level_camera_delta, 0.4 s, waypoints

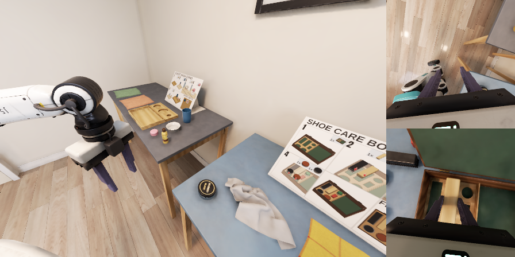R 769 428 -409, 29 93 23, 62 0 -78, 45. L -215 349 238, 0 100 0, 43 0 90, 61. Base. Head 20 35. Camera 531, 0 57 82, 100 0 0

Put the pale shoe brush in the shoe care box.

R501513500500500500486 L500500500 E500500
